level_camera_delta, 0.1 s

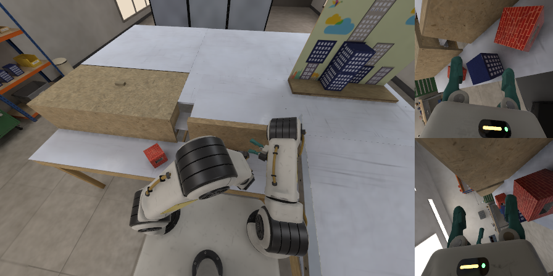R 243 646 411, -77 17 62, 11 98 -14, 72. L 83 627 309, -25 68 69, 44 72 -55, 72. Camera 858, 0 81 59, 100 0 0

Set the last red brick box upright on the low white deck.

done
